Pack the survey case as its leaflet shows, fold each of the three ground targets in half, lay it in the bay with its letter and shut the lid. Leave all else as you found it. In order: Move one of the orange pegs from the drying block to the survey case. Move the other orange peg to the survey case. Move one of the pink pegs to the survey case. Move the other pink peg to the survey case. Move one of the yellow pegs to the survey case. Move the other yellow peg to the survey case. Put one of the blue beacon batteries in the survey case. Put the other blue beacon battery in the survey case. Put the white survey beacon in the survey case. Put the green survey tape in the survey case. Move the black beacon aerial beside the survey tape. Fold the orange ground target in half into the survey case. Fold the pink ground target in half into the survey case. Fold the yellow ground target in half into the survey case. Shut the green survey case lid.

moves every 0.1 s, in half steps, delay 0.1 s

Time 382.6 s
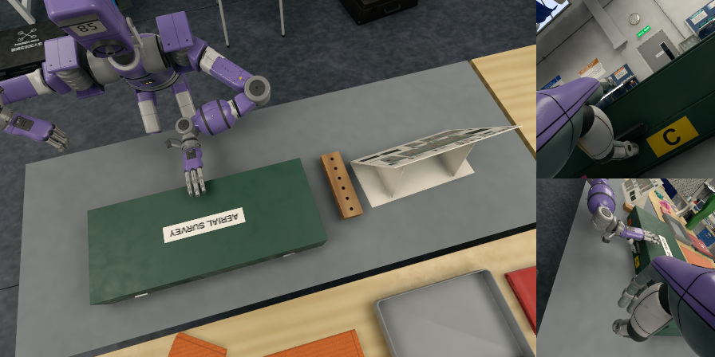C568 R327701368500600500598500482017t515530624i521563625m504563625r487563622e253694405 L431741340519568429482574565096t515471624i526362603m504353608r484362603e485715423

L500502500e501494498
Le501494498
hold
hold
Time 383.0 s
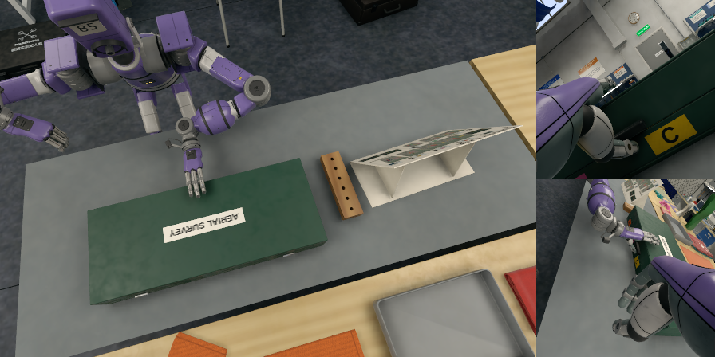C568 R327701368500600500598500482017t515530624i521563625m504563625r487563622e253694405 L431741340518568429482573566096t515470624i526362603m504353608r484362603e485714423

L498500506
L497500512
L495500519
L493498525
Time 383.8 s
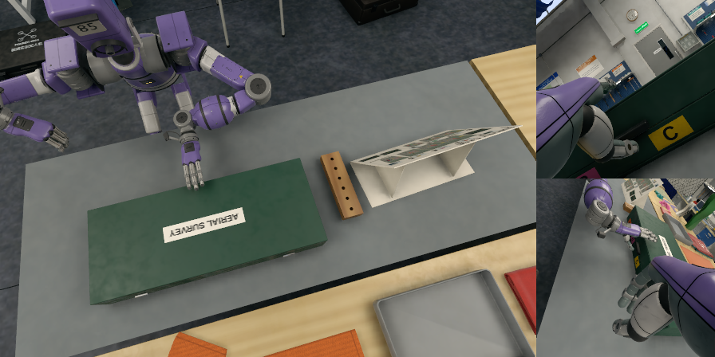C568 R327701368500600500598500482017t515530624i521563625m504563625r487563622e253694405 L429737347517571432481570569096t515470624i526361603m504353608r484362603e486712424

L502456501514500504500
L502454501516500502500
L501454498516500502500
L499456498514500504500
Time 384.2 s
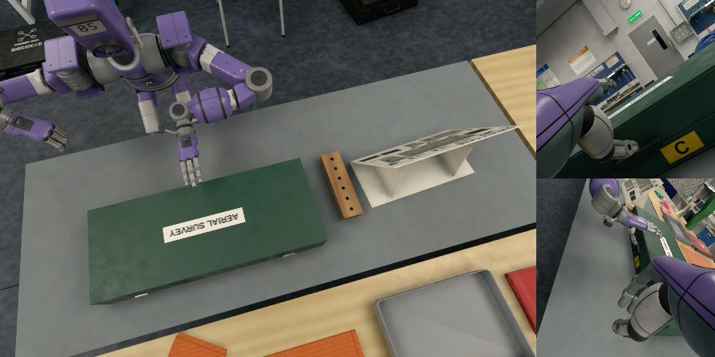C568 R327701368500600500598500482017t515530624i521563625m504563625r487563622e253694405 L429728347516579440480562576096t516470624i526361603m504353608r484362603e487705424

L498460499512500503500
L498464499510500503500e499466496
L501474498508500502500
L501484498506500502500
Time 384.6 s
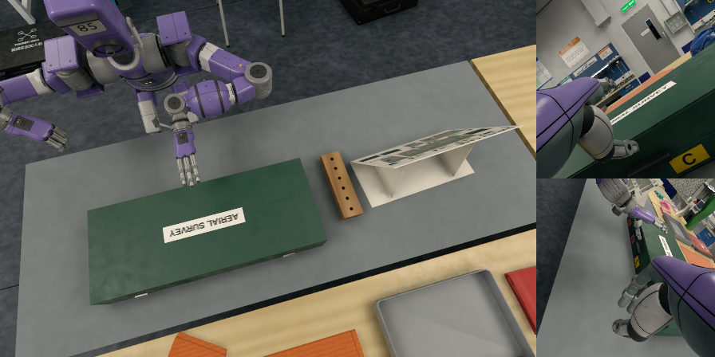C568 R327701368500600500598500482017t515530624i521563625m504563625r487563622e253694405 L429721347514583445479556580096t516470624i526361603m504353608r484362603e487700423

L501492498
L500496500
hold
hold
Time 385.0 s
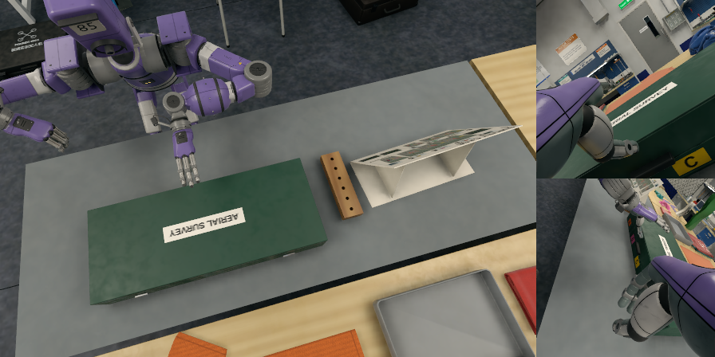C568 R327701368500600500598500482017t515530624i521563625m504563625r487563622e253694405 L429720347514584447479555581096t516470624i526361603m504353608r484362603e487698423

Rt500497500i500503500m500503500r500503500 L501496502502500501500t499514501i498520514m500527515r502527516
R499500502t500492500i500508500m500509500r500509500 L502490507506502502500t499526501i495547523m500552518r503540517
R499500504t500487500i500513500m500514500r501511500 L507480512510504503500t500528500i496537518m500539511r503528512
R499500504t500484500i500516500m500516500r501512500 L510474517514504502500t500525499i498514507m500518502r502512504
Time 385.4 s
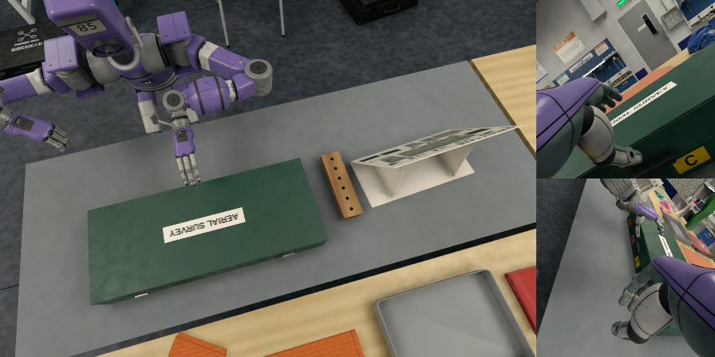C568 R327701368500600500598500482033t515523625i521571625m504571625r487571622e253694405 L429718349512586450479551583079t515492625i521400624m504398626r487396620e488696424

R499500504t500482500i500517500m500517500r500514500 L511468521518506503500t496519498m500496500r501498502
R498500506t500482500i500517500m500517500r500516501 L512464524520508503500t499513498r500497501
R498500506t500482500i500517500m500518500r500517500 L512462526520508503500t501507499i500497500r500497500
R498500506t500483499i500517499m500517500r500517499 L511460528522508504500
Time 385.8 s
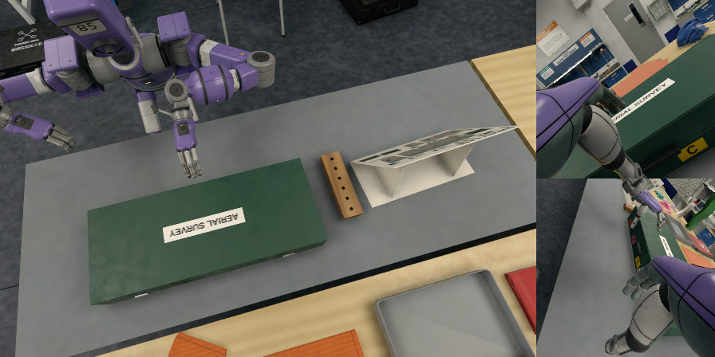C568 R326701369500600500598500482072t515503625i521591626m504591625r488588623e253694406 L431712353509591460482541590096t513511623i521397625m504394626r487394622e489692428

R498500506t500488498i500512499m500513500r500516499 L509460527522508504500i500498500
R498500506 L510460525522508504500
R498500506 L510462525522508504500
R498500506 L510464525520506503500e502474515
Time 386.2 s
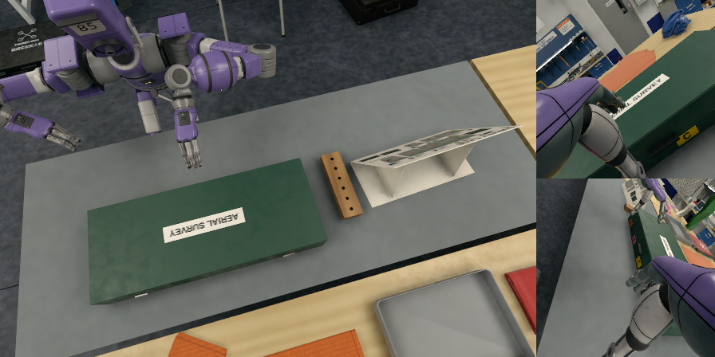C568 R326701371500600500598500482096t515489623i521604625m504606625r488606622e252694408 L433703360504597477487524596096t515513623i521396625m504394626r487393622e490686433

R498500506t500499500 L510466523518506503500
L509472521516506502500
R499500502 L507480514512504503500
R499500502 L504486509508502502500
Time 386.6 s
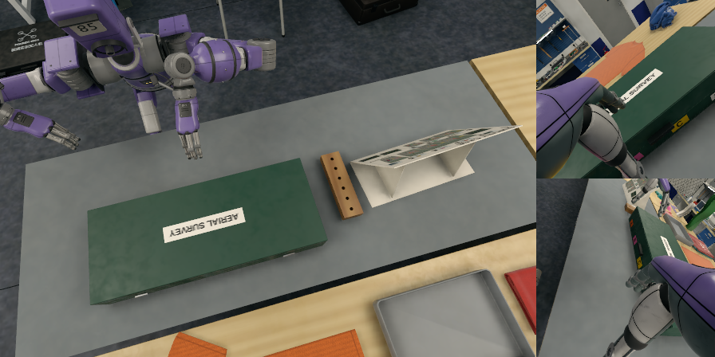C568 R326701371500600500598500482096t515487623i521604625m504606625r488607622e252694408 L435697365501599487491513599096t515513623i521396625m504394626r487393622e490682434

R499500502
hold
hold
L502500501
hold
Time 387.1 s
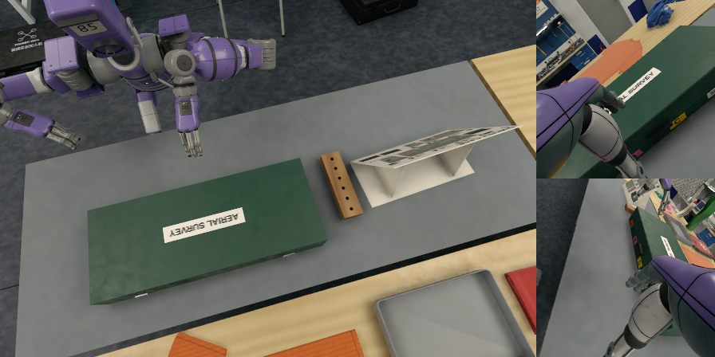C568 R326701372500600500598500482096t515488623i521604625m504606625r488607622e252694409 L435696366501599489491511599096t515513623i521396625m504394626r487393622e490681434

hold
hold
hold
hold
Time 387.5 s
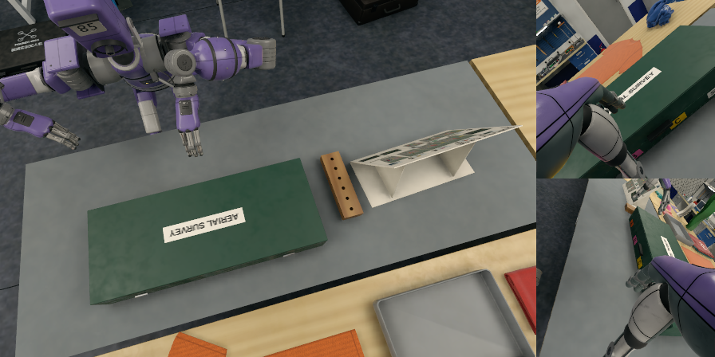C568 R326701372500600500598500482096t515488623i521604625m504606625r488607622e252694409 L435696366501599489491511599096t515513623i521396625m504394626r487393622e490681435

hold
hold
hold
hold
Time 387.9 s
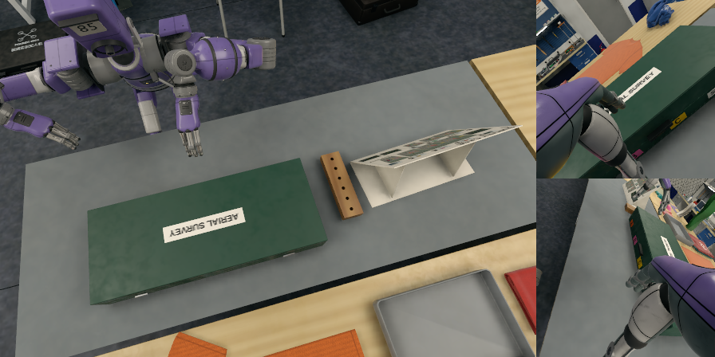C568 R326701372500600500598500482096t515488623i521604625m504606625r488607622e252694409 L435696366501599489491511599096t515513623i521396625m504394626r487393622e490682435

done
